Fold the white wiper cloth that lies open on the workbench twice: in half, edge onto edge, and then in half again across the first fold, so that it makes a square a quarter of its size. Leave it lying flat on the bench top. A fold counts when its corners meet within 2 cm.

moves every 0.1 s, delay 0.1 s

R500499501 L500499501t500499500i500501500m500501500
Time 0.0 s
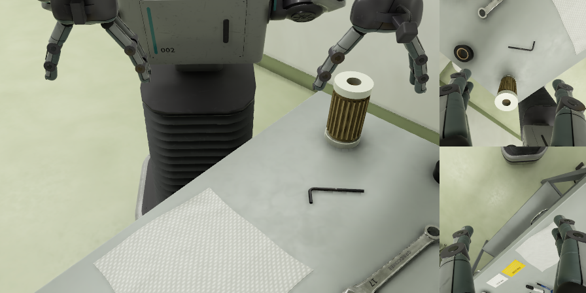C541 R453599411500600500600500501126t500425646i512574647m488574647e381564469 L557598400500600500400500499126t500575645i512426647m488426647e606568479

R501499500500499500500t500506500i500494500m500494500 L498499499500499500500t500494500i500506500m500506500
R503499497500498500500t500512500i500489500m500489500 L495499496499498501500t500488500i500512500m500512500
R505499492500496500500t500511500i500489500m500489500 L490499490498496502500t500488500i500512500m500512500
R508500487500494500500t500509499i500490499m500490499 L487499485498494503500t500490500i500511500m500511500
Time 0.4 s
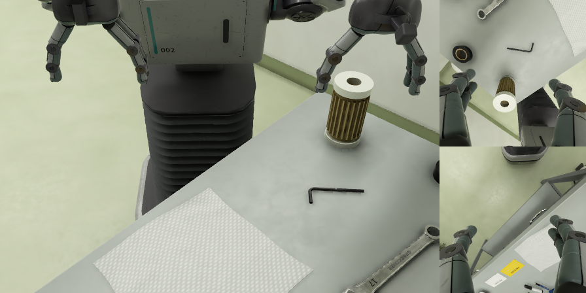C541 R454599410500600500600500503114t500434646i512565647m488565647e382564468 L556598399499600499400499497114t500566646i512435647m488435647e605568478

R511501483500492500500t500507500i500489500m500489500 L482500479497493503500t500493500i500511500m500511500
R514503479500491500500t500506500i500489500m500489500 L478502475496491504500t500495500i500511500m500511500
R515505476500490499500t500506500i500488500m500488500 L475504471496489505500t500495500i500511500m500511500
R516508473500488499500t500506500i500489500m500489500 L473507468496488507500t500494500i500511500m500511500e477500480
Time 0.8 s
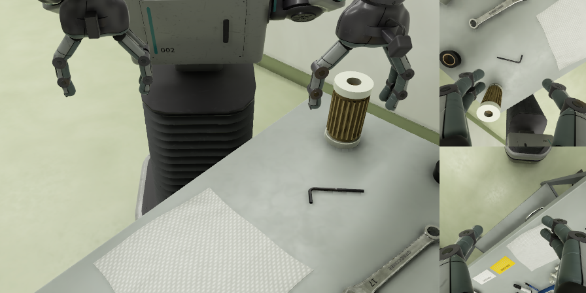C541 R459600402500600501599500514093t500442646i512553647m488553647e388565463 L548599389494600495401494486092t500557646i512448647m488448647e600567473

R517511473499487499500t500507500i500489500m500489500 L472509467495488507500t500493500i500511500m500511500
R517513475499488500500t500508500i500495500m500495500 L473511468495488507500t500492500i500505500m500505500
R517515476499488500500t500509500i500495500m500495500 L473515469496487507500t500491500i500505500m500505500
R516517476500487500500t500509500 L474517469496487507500t500491500
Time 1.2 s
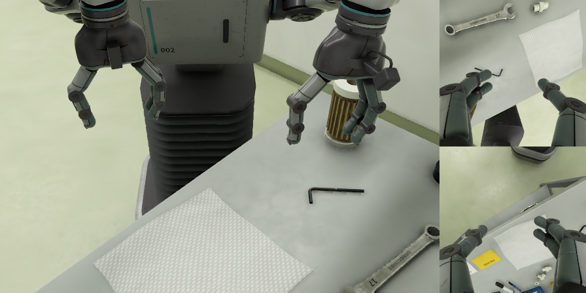C541 R466605391500600501595499532074t500451646i512542647m488542647e398568456 L536603375486598488406483469074t500549646i512458647m488458647e591567466

R514519477500487499500t500498500i500499500m500499500 L474520470496488508500t500500499
R514521478499488499500t500505499i500492499m500492499 L475521471496488508500t500492499i500510499m500510499e481511482
R513523480499488499500t500502500i500499500m500499500 L477523473497488508500t500499500i500501500m500501500e481511483
R512524482499487500500t500504500 L477525474497488508500t500495500i500503500m500503500
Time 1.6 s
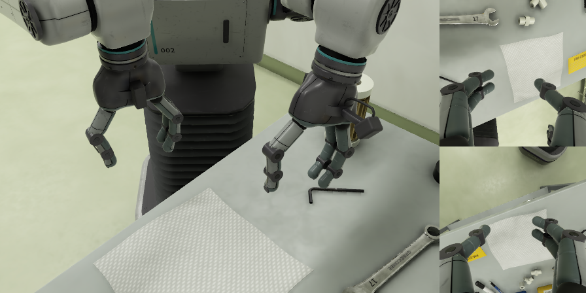C541 R472614380501600501588498548064t500456646i512537646m488537646e408574450 L525612362478596481416472454061t500542645i512464647m488464647e584571459

R511524483499488499500t500505500i500499500m500499500 L479527476497489508500t500499500i500496500m500496500
R511524485500489499500t500502500i500501500m500501500 L480528477497489508500
R508522487500491500500 L484525481498491507500
R506517490499493500500 L487520486499494506500
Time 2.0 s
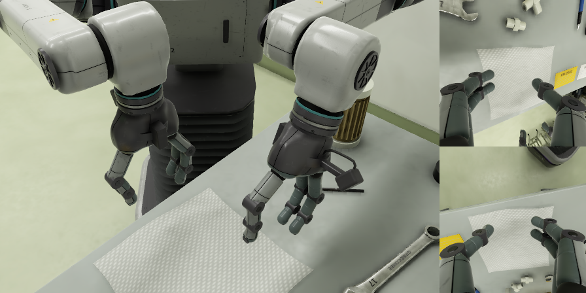C541 R477625373502600502578497562060t500460646i512538647m488538647e416581445 L517624351471592474428462443061t500540645i512462647m488462647e579576453

R505513494499495500500 L490515490499496504500
R503509497 L493510493
R501505499 L495505497
L498501499
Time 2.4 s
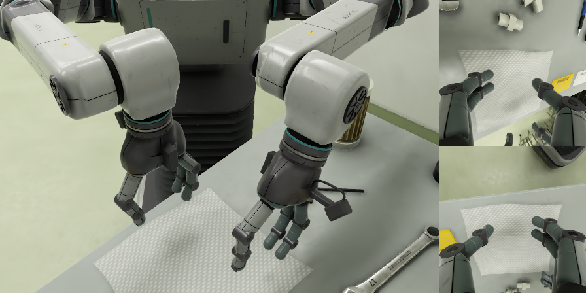C541 R479630370501600502575498567061t500460646i512538647m488538647e420584443 L513630347469591472432458440062t500540645i512461647m488461647e576581450

hold
L500499502
hold
hold
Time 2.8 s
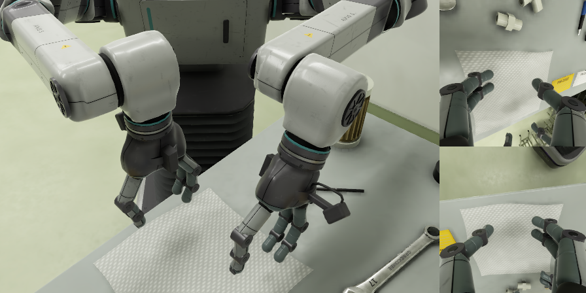C541 R479631370501600501575498567061t500460646i512538647m488538647e420585443 L513631346468591472432458440062t500540645i512461647m488461647e575581450

hold
R499498503 L500497503
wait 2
L499498502
hold
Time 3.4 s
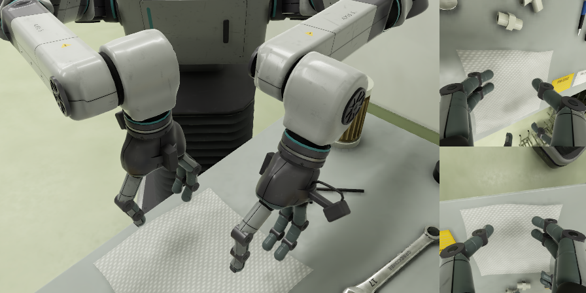C541 R479631370501600501575498567061t500460646i512538647m488538647e419584443 L513631347469591472432458440062t500540645i512461647m488461647e576581450

Rt500503500i500497500m500497500 L499499501t500497500i500503500m500503500
R500505500t500508500i500492500m500492500 L496502497t500492500i500508500m500508500
R500511499t500503500i500498500m500498500 L493506492t500498500i500502500m500502500
R500518498t500511498i500491499m500491499 L490511489t500489498i500509499m500509499
R499519498t500504500i500496500m500496500 L489512489t500496500i500504500m500504500e475512488
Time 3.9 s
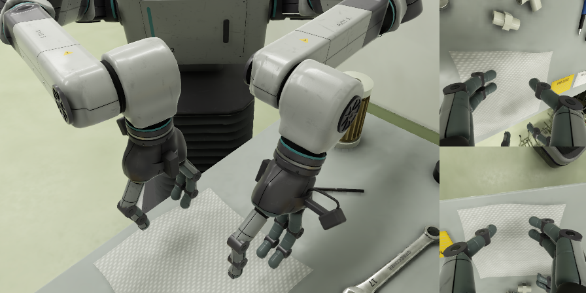C541 R479634369501600501575498567052t500465646i512534647m488534647e420586443 L511633344469591472432458440053t500536645i512466647m488466647e573582448

R499517499t500505500i500495500m500495500 L491512491t500495500i500505500m500505500
R499513500t500506499i500495499m500495499 L494510494t500496500i500504500m500504500
R500510502t500515496i500488498m500488498 L496509497t500486497i500511498m500511498
R500508502t500503500i500498500m500498500 L498507499t500498500i500502500m500502500
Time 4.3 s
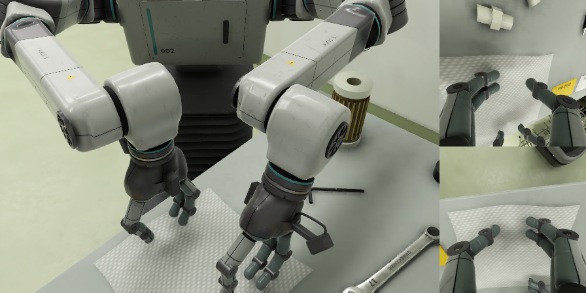C541 R479640368501600502575498567040t500471645i512529646m488529646e419589442 L508637340468591472432458440042t500530645i512471646m488471646e567586446

R500506501t500495502i500502501m500502501 L499506501t500503501i500498501m500498501
R499504501 L499504502
L500502502
R499502501t500495501i500502500m500502500 Li500499500m500499500
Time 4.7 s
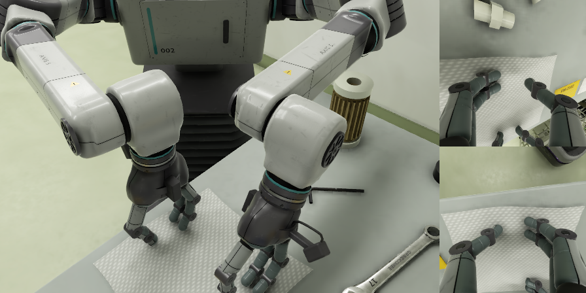C541 R479643368501600501575498567035t500475645i512526646m488526646e418590442 L507640340469591472432458440038t500528645i512473647m488473647e567587445

Rt500495501 L500500501i500499500
R499502501t500494501
R499502502t500494501 Li500498500m500498500
R502501504t500494501 L502500504501500498500
R506501507t500494501 L506501507503500496500
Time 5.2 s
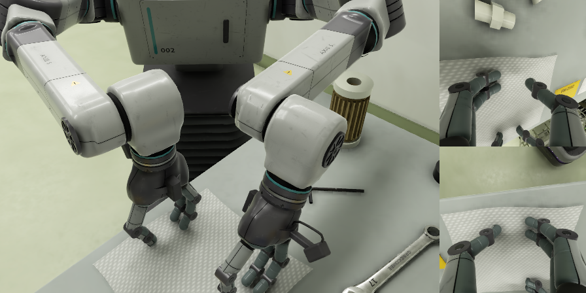C541 R479643368501600501575498567037t500473645i512527646m488528646e419590442 L507641340469591472432458440038t500529645i512473646m488473646e566588445

R512501513 L511501511505500494500i500497501m500497501
R517501518t500497501e506497501 L515501515507500492500i500496501m500496501
R521501521t500503500i500498500m500498500 L518502518509500490500
R522501522t500510498i500495499m500495499 L519502519510500490500i500495501m500495501
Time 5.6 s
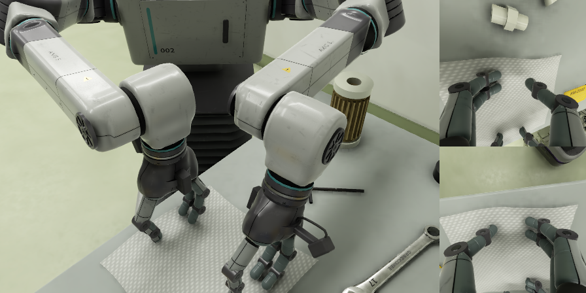C541 R483643372501600501575499566044t500466646i512528646m488528646e419588442 L511641343476595478429467437038t500529645i512474646m488474646e566586445

R522501522t500516496i500491498m500491498 L519503519510500490500
R522501522t500515497i500491498m500491498 L519504519509500489500
R521500521t500507499i500494499m500494499 L519504519509500489500m500495501e490501498
R520499519t500501501i500498501m500498501 L518504518509500490500i500495502m500495502e489502498
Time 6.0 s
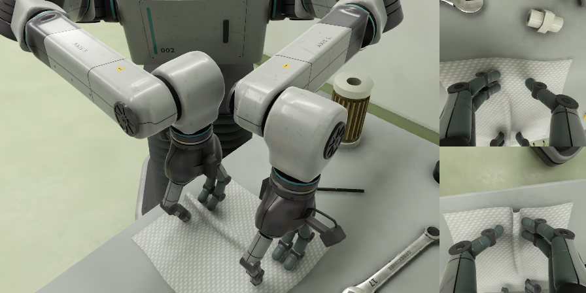C541 R492643380501600501575499567023t500479643i512520645m488520645e421586443 L519642351490599491426486434039t500529645i512473646m488473646e565585445

R515499515 L514503514507500493500e491504497
R510499511t500498501 L510503510505500495500
R505500506t500498501 L506503507
Ri500501501m500501501
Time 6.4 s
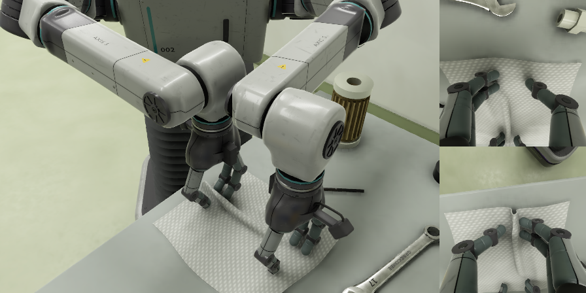C541 R499643386501600501575498566020t500481643i512518645m488518645e423585443 L525643356501600500425501434041t500529645i512471647m488471647e563584446

R500500501t500498502 Li500498500
Li500499500m500499500
Rt500498501
R500501501t500495501i500505501m500504501
R500501502t500489501i500511501m500511501 Li500501500
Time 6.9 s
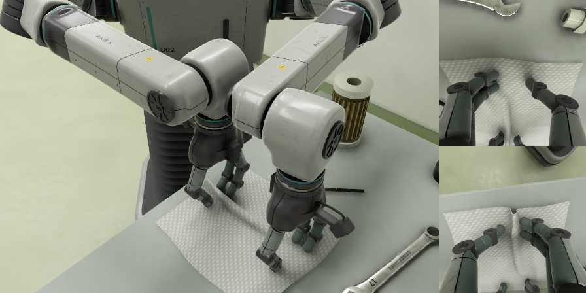C541 R500643387501600501575498567022t500479645i512519646m488519646e423585443 L526643356501600501425502434042t500529645i512470647m488470647e563584446

R501501502t500486501i500515500m500515500 Lm500500501
R501501502t500486501i500514500m500515500 Lm500500501
R501501502t500488501i500512500m500512500 Lm500501500
R501501503t500490500i500505500m500505500
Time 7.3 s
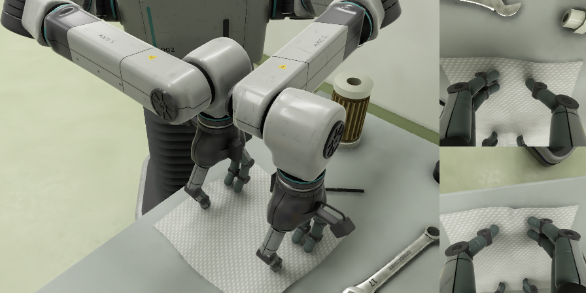C541 R500643388501600501575498567048t500468645i512533647m488533647e424585443 L526643357501600501425502434041t500529645i512471647m488471647e563584446

R501501503i500501500m500501500 Li500501500
R501501502t500494500i500499500m500499500
R501500502t500498501 Lt500500501
R501500503t500505500i500497500m500497500 Li500501500
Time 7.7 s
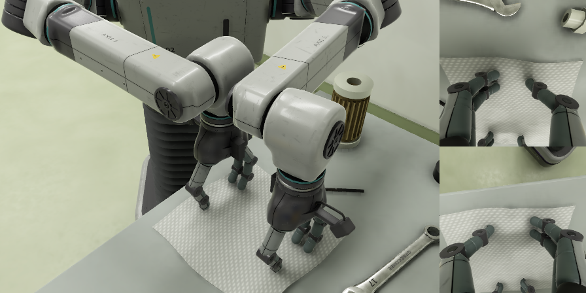C541 R501643388501600501575498567057t500461645i512535647m488535647e424585443 L526643357501600501425502434041t500529645i512471647m488471647e563584446

R501500503t500510499i500495499m500495499 Li500502499
R501501503t500513498i500493499m500493499 Lm500500499
R501500502t500509499i500494499m500494499 Lm500501499
Li500499500
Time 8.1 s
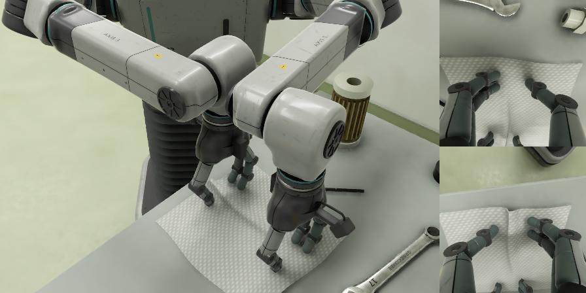C541 R502643389501600501575498567042t500470644i512530646m488530646e424584443 L526643356501600501425501434039t500528646i512473646m488472647e563584446

Ri500497500m500497500 Lt500501500
Rt500500501i500499501
Rt500499501m500499501
hold
R499498501t500503500i500497500m500497500 Lt500501501m500500501
R499494501t500508499i500493499m500493499
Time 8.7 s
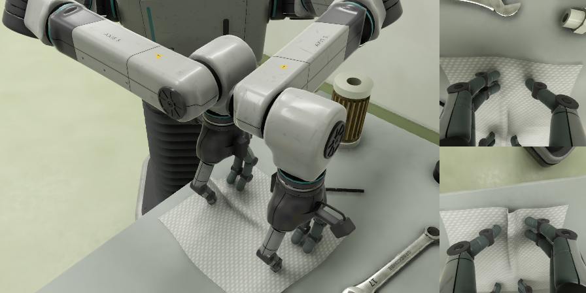C541 R502643389501600501575498567037t500473644i512527646m488527646e424584443 L526643356501600501425501434040t500529645i512472646m488472646e564584446

R498490500t500510498i500491498m500492498
R495487497t500497501i500501500m500502500 Lt500502501
R493490495
R491495495t500493502m500505502
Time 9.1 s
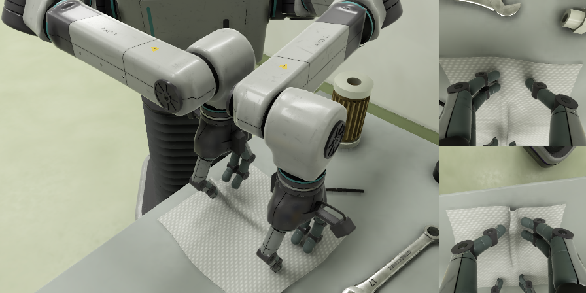C541 R501640388501600501575498567027t500478644i512522645m488522645e424583444 L526643356501600501425501434040t500529646i512472646m488472647e564584446

R494499497i500503501
hold
Lt500502500
Lm500499499
L500499502500500500500
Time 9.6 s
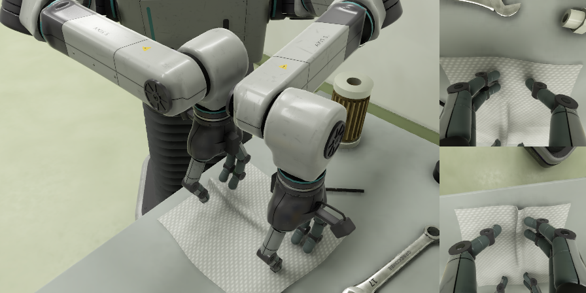C541 R499639387501600501575498567036t500473645i512526647m488526647e423583444 L526643356501600501425501434040t500529646i512472646m488473647e564584446

hold
hold
hold
Lt500500501
R499501501 Lt500499500
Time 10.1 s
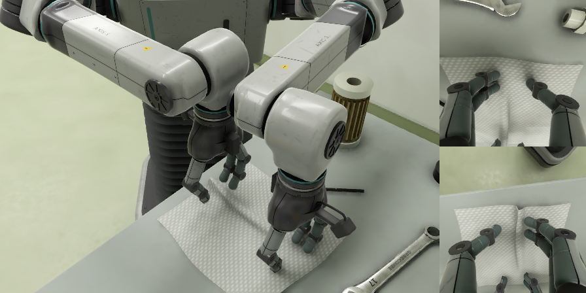C541 R499639387501600501575498567036t500473645i512526647m488526647e423583444 L526643357501600501425501434041t500530646i512472646m488472646e564584446

R499505501 Lt500495499i500503500m500502500
R498509501 Lt500499500i500500501m500500501
R498509501
R499507500 Lt500502500i500499500
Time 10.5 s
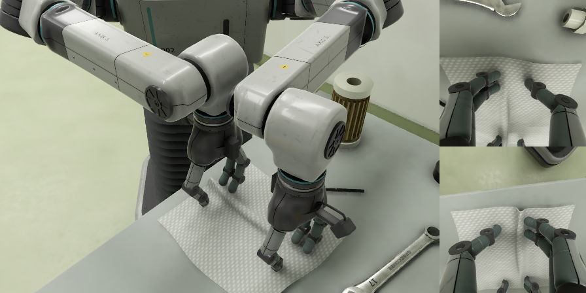C541 R499642387501600502575498567036t500473645i512526647m488526647e423584444 L526643356501600501425501434038t500528645i512473647m488472646e564584446

R500505501 Li500499500
R500503501
hold
hold
Rt500504500i500495500m500494500 Lt500495500i500505500m500506500
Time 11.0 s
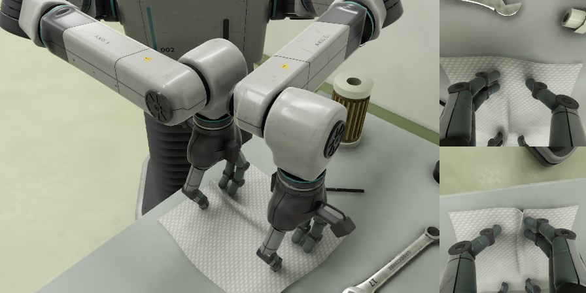C541 R499643387501600501575498567035t500473645i512526647m488526647e422585443 L526643357501600501425501434040t500529645i512472647m488472647e564584446

R499502501 L500498501
Rt500504500i500495500 Li500505500
Rt500504500i500495500m500494500 L499497501t500495500i500505500m500506500
Rt500504500i500495500m500495500 L499498502t500495500i500505500m500506500
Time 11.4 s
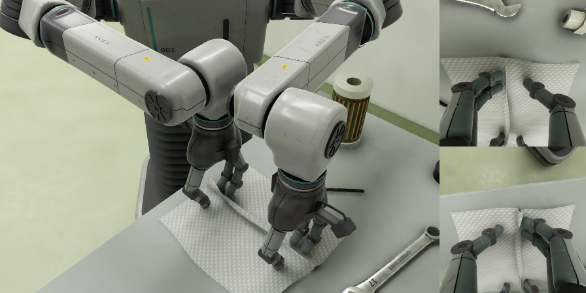C541 R499643386501600501575498567027t500477645i512521647m488520647e422585443 L526643356501600501425501434031t500525645i512477647m488477647e564584446

Ri500495500m500495500 Lt500495500i500505500m500506500
Rt500504501i500495500m500495500 Lt500495500i500505500m500506500
Ri500495500m500495500 Lt500495500i500505500m500506500
Rt500504500i500495500m500495500 Lt500495500i500505500m500506500
